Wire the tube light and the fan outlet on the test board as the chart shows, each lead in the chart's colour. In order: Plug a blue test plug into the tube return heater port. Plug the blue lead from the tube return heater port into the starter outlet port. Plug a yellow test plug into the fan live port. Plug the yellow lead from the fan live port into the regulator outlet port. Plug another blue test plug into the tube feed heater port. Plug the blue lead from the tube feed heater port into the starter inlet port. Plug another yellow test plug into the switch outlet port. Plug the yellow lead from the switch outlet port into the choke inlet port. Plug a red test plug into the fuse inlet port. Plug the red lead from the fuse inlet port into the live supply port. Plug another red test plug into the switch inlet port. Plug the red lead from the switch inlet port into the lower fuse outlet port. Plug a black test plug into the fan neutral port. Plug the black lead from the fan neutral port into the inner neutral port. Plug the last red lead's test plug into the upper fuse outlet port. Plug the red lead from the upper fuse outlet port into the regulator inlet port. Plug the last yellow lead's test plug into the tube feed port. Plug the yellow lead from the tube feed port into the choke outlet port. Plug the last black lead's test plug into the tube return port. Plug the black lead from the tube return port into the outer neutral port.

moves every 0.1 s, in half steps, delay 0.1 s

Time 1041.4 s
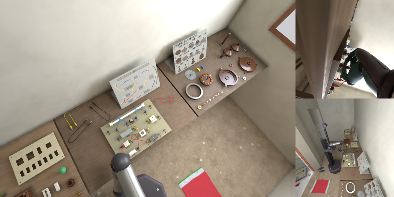C566 R484820272560536571426492567002t517533607i519555609m506545563r489543556l478542551e480722256

R497486493t500492501i499511499m500501503r500500503l500499501e484486487
R496480491t500496499i499508499m500498507r500498506l500498505e473476479
R493472490t501502499i500504500m500498507r501496505l500499504
R494458487m500498507r500498505l501499506
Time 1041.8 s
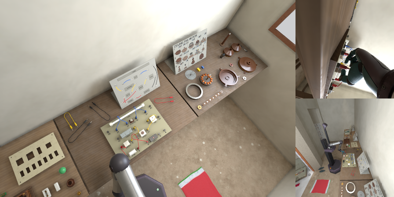C566 R483818271560535571426492567014t517526607i517565608m506544568r490542560l478540553e477718253

R494446487i500499500m500500505r500501503
R497438488r500501503l501499504
R499440492r500500502l500500502
R500458496
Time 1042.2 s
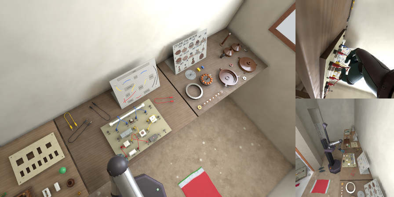C566 R482809269560536571426492567009t518530607i518564608m506543574r490541564l479539559e478709250

R501478497r500499501
hold
hold
hold
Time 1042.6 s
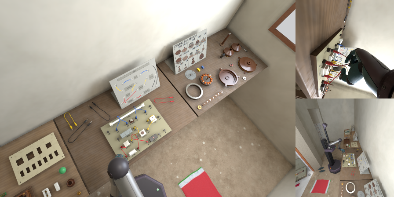C566 R482805269560535571426492567009t518530607i518564608m506544574r490540566l479539559e479706250

R487490495498500501500e508486488
R469480489496498502500
R444470481493496503500
R423464477489494505500
R405474486486494504500
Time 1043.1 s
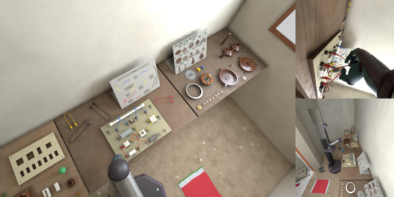C566 R477803268560537571425493566009t518530607i518564608m506544574r490540566l479539559e480702247

R398488500486494504500
R396498521489496505500e496490491
R400500536491496504500
R406500549491496504500
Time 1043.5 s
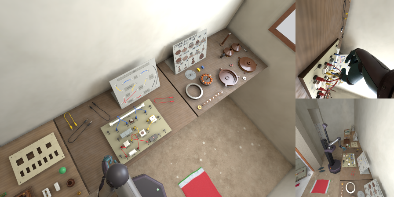C566 R461800267557543570424496564009t518530607i518564608m506544574r490540566l479539559e479697242

R411500557491496504500
R419502565493496505500
R424502572493496505500e506516515
R431508577493496505500
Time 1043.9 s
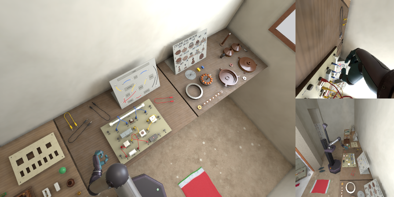C566 R444801277555548568423498563009t518530607i518564608m506544574r490540566l479539559e479698243

R432510581492496506500
R437514586492496506500
R439514587492496506500
R444516592492496506500
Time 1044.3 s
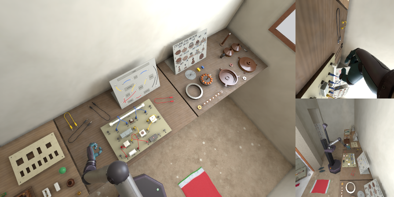C566 R432803291552553567422499562009t518530607i518564608m506544574r490540566l479539559e479703246

R446520593492496506500e500546526
R449522594492496506500
R448524592493498505500
R450526591496498506500
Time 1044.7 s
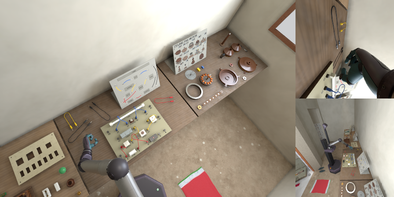C566 R422807307550557565421500561009t518530607i518564608m506544574r490540566l479539559e479710250

R449530589496498506500
R448534587
R447538584
R451540573
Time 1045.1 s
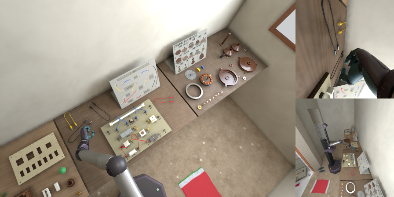C566 R414811320549560564421500561009t518530607i518564608m506544574r490540566l479539559e476719252

R459540561
R470534548
R479526533
R490514517
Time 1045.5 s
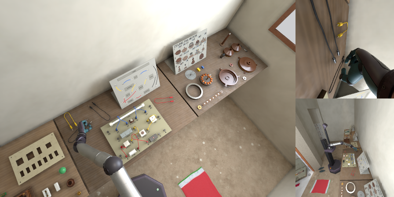C566 R406819332548560564421500561009t518530607i518564608m506544574r490540566l479539559e470735252

R496506506500498500500
hold
hold
hold
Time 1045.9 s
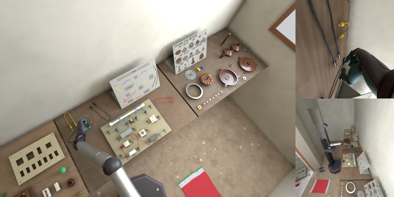C566 R405820334548560564420500560009t518530607i518564608m506544574r490540566l479539559e469737251

R503502497
R503508497500498500500
R505514496500496500500
R505520496
R505524496501496502500
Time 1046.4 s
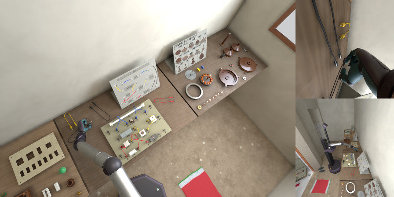C566 R405821333548560564420500559009t518530607i518564608m506544574r490540566l479539559e469737251

R503526497
R501524497
R502522499
R502516499
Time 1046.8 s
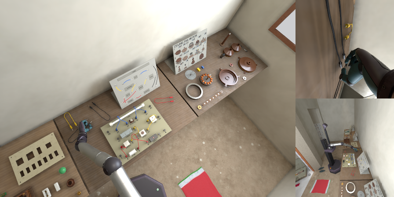C566 R405826333546560565419499558009t518530607i518564608m506544574r490540566l479539559e469741251

R502510499
hold
hold
R504502498
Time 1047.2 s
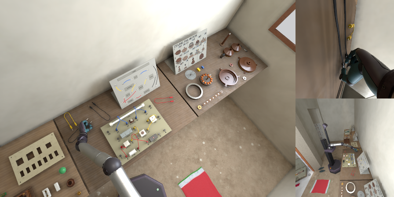C566 R405828333546560566419499558009t518530607i518564608m506544574r490540566l479539559e469742251

hold
hold
hold
hold
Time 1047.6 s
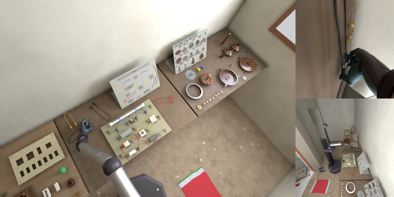C566 R405828333546560566418499558009t518530607i518563608m506544574r490540566l479539559e469742251

hold
R505502496
R507502495
R508500494
hold
Ri500500499
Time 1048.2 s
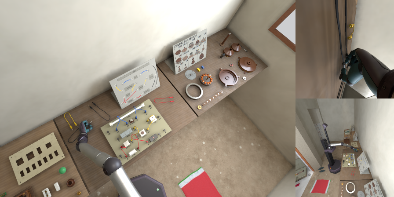C566 R406828333546560566418499558009t518530607i518564608m506544574r490540566l479539559e469741251

R504498498
R504500498i500500499
Ri500500501
Ri500500501
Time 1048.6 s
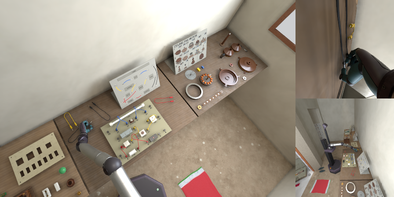C566 R406829333546560565419499558009t518530607i518564607m506544574r490540566l479539559e469741251

hold
hold
hold
hold
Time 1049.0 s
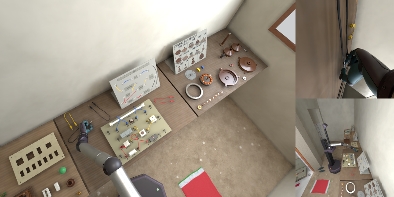C566 R406829333546560565418499558009t518530607i518564608m506544574r490540566l479539559e469741251

hold
R502500499
hold
hold
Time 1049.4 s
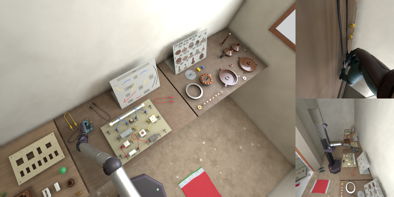C566 R406829333546560565419499558009t518530607i518564608m506544574r490540566l479539559e469742251

R503500497
Ri500500499
hold
R502500499
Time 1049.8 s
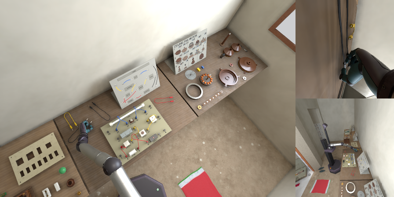C566 R406829332546560565418499558008t518530607i518563607m506544574r490540566l479539559e469741251

hold
hold
Rt500501500i500500501
hold
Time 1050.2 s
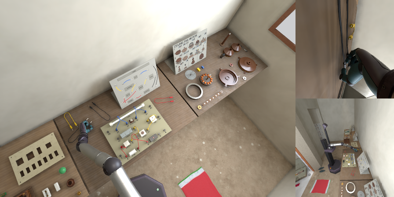C566 R406829333546560565419499558009t518530607i518563607m506544574r490540566l479539559e469742251

Rt500505500i500496501
Ri501495500
Ri501495500
Ri501495500
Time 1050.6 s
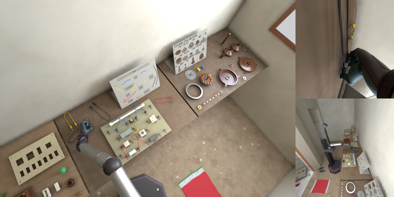C566 R406829333546560565418499558002t517534607i518559608m506544574r490540566l479539559e469742251

Rt500502500i500495500
Rt500498499i500498499
Rt501501498i501497498m500500498r500500498l500500498
Rm500500497r500500497
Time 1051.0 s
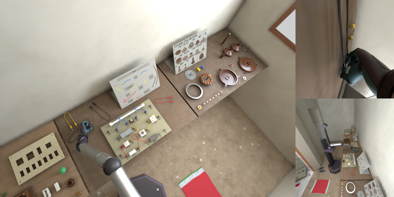C566 R406829333546560565418499558002t517533606i518557608m506544573r490540565l478539559e469742251

Rt501504499m500500497l501500497
Ri500496499m500500497r500500497
R504500498m500500497r500500497l501501498
Rt500503499m500500497l500500498
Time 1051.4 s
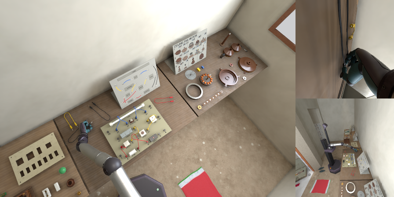C566 R406829332546560565419499558001t517534606i518557608m507544569r490540562l479540556e469742251

Ri501496498m500500497r500500497l500500498
Rm500500497r500501498l500500498
hold
hold
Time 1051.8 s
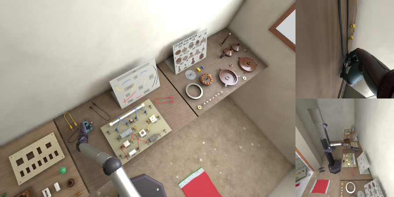C566 R406829333546560565418499558001t517534606i519557608m507544566r490541559l479540553e469742251

Rm500501499r500501499l500501499
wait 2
R502494499
R504490498
R504484498
R504478498500500500500t500502499i500497499
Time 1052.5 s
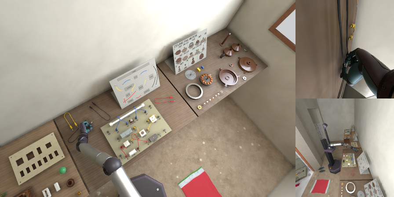C566 R406828332546560565418499558001t517534606i519557608m507545565r490542558l478541553e469741251

R502474499i500498499m500499501r500500501l500500501
R502474499m500499502
R502482499r500500502l501499502
Rm500500502
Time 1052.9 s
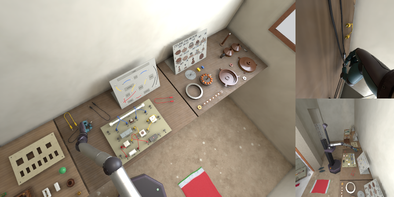C566 R406825332546560565418500558001t517534606i518557608m507544566r490541559l478541553e470738252

hold
hold
R502490499t501503499i501496498
R501486497t501505498i501494497m500500499r500500499l500501499
R503480497t501506497m500501498r500501498l500501498
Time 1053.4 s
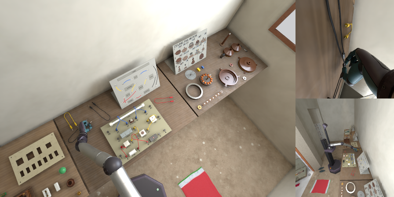C566 R406824333546560565418500558001t517534606i519557608m507544567r490541560l479540555e470737252

R503480497i501493496m500500497r500501497
R504482498t500507497m500500497l500501498
R502486499m500501498r499501498
R502490499m500501498l500501499
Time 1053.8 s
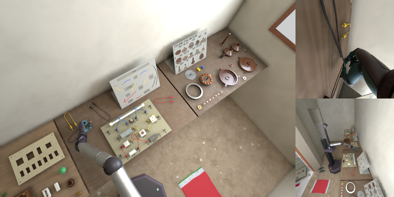C566 R406821332546560565418499558001t517534606i518557608m507544564r490542557l479541552e470735252

hold
hold
hold
R502480499
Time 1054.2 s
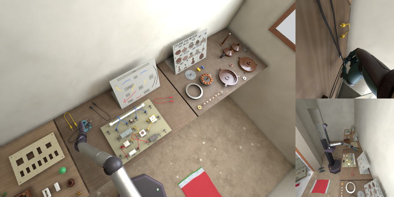C566 R406821332546560565418500558002t517534606i518557608m507545563r490543557l478542552e470734252

R500462500501502502500
R500432500502504504500
R500414500502506504500
R500398500504506505500
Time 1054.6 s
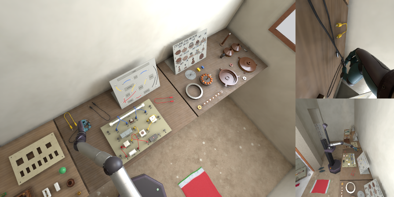C566 R406814332546560565419498559002t517534606i518557608m507545563r490543557l478542552e471729252

R500392500504506505500
R500392500504506505500
R500392500504506505500
R500396500504506505500
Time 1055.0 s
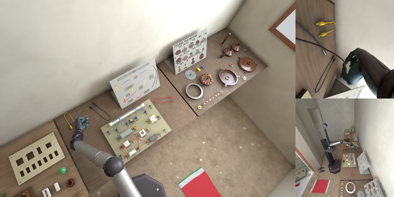C566 R405797333547560565421495561002t517534606i518557608m507545563r490543557l478542552e474718250

R498396501504506505500
R500396500504508505500
R501394497505508507500
R503394497505508507500
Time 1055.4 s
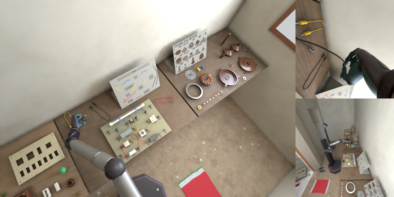C566 R405780333548560565424491564002t517534606i518557608m507545563r490543557l478542552e476710248

R503392497506508508500
R503394497506508508500e515464489
R502394495506506508500
R503396492506506508500
